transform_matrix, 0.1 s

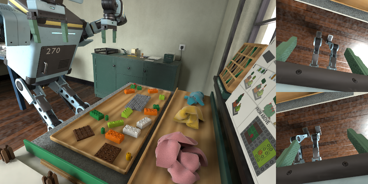R 408 -277 330, 1 0 -100, 0 -100 0, 110. L 409 126 319, 1 0 -100, 0 -100 0, 110. Base. Camera 930 -688 373, -32 87 -39, 93 37 7
right matrix: 1.000 0.000 0.006 0.408 0.000 -1.000 -0.002 -0.277 0.006 0.002 -1.000 0.330; gripper: 0.110
left matrix: 1.000 0.000 0.006 0.409 0.001 -1.000 -0.002 0.126 0.006 0.002 -1.000 0.319; gripper: 0.110
base: 0.000 0.000 0.000

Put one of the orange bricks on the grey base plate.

right matrix: 1.000 0.000 0.001 0.413 0.000 -1.000 0.000 -0.279 0.001 0.000 -1.000 0.328
left matrix: 1.000 0.001 0.000 0.413 0.001 -1.000 0.000 0.125 0.000 0.000 -1.000 0.316
base: 0.036 -0.008 0.000
